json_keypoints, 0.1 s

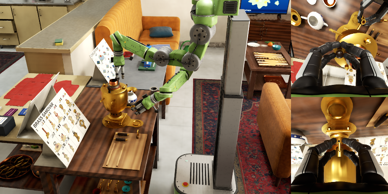R 494 141 113, 78 -12 -61, 15 99 0, 13, tips 19 -14 147, 18 14 147, -18 16 147, -18 -15 147. L 604 49 294, 0 -1 -100, -27 96 -1, 0, tips 18 9 143, 18 -5 142, -18 -17 146, -18 18 146. Base. Camera 162 1730 1111, 14 -86 -49, -99 -15 -2
{"right": {"points": [399.8, 155.5, 186.4, 491.5, 125.2, 113.3, 496.4, 157.4, 113.4], "thumb": [18.7, -14.2, 146.6], "index": [18.4, 14.4, 147.0], "middle": [-18.4, 15.7, 146.7], "ring": [-18.4, -15.3, 146.6]}, "left": {"points": [604.0, 49.6, 413.7, 601.2, 58.6, 293.7, 606.7, 39.4, 293.8], "thumb": [18.3, 8.8, 143.5], "index": [18.4, -5.0, 142.0], "middle": [-18.4, -16.8, 146.1], "ring": [-18.4, 18.0, 146.4]}, "base": [0.0, 0.0, 0.000]}

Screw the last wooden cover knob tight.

{"right": {"points": [397.7, 155.4, 187.1, 489.6, 125.0, 114.3, 494.5, 157.4, 114.4], "index": [18.4, 14.8, 146.9], "middle": [-18.4, -20.3, 125.7], "ring": [-18.4, 19.6, 126.7]}, "left": {"points": [602.8, 56.0, 415.1, 604.1, 65.9, 295.1, 601.3, 46.1, 295.1], "thumb": [18.3, 7.4, 142.8], "index": [18.4, -3.3, 141.5], "middle": [-18.4, -3.4, 141.0], "ring": [-18.4, 2.9, 140.7]}}
